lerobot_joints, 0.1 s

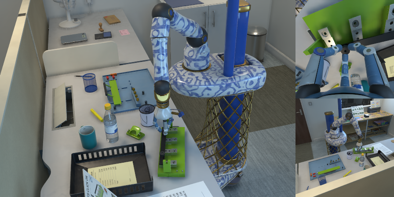R joints -33 47 18 115 -34 24 52, 332 303 71, 0 -1 -100, 90 43 -1, 18, tips 0 -16 146, 16 8 146, -15 10 146. Torso joints 593. Base. Camera 635 1588 1106, -15 -83 -54, -97 22 -6
{"j1.pos": -33.0, "j2.pos": 47.1, "j3.pos": 18.1, "j4.pos": 114.7, "j5.pos": -34.5, "j6.pos": 24.2, "j7.pos": 52.1, "grip.pos": 13, "thumb_x.pos": 0.0, "thumb_y.pos": -15.8, "thumb_z.pos": 145.5, "index_x.pos": 16.5, "index_y.pos": 8.3, "index_z.pos": 146.2, "middle_x.pos": -14.6, "middle_y.pos": 9.6, "middle_z.pos": 146.4, "t1.pos": 592.7, "forward.pos": 0.0, "left.pos": 0.0, "turn_left.pos": 0.0}

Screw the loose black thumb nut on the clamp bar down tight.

{"j1.pos": -37.5, "j2.pos": 45.8, "j3.pos": 12.6, "j4.pos": 115.0, "j5.pos": -25.0, "j6.pos": 22.2, "j7.pos": 74.0, "grip.pos": 2, "thumb_x.pos": 0.0, "thumb_y.pos": -7.1, "thumb_z.pos": 141.4, "index_x.pos": 0.5, "index_y.pos": 3.4, "index_z.pos": 139.2, "middle_x.pos": -1.1, "middle_y.pos": 0.3, "middle_z.pos": 138.9, "t1.pos": 592.1, "forward.pos": 0.1, "left.pos": -0.1, "turn_left.pos": 0.0}
